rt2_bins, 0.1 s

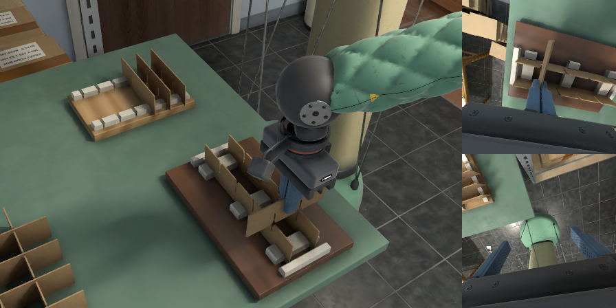R 420 -81 239, 0 0 -100, 0 -100 0, 110. L 527 590 103, 0 0 -100, 6 -100 0, 1. Camera 887 974 696, -39 -60 -70, -87 50 6

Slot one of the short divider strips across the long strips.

0 128 128 128 128 128 128 0 128 128 126 128 128 128 255
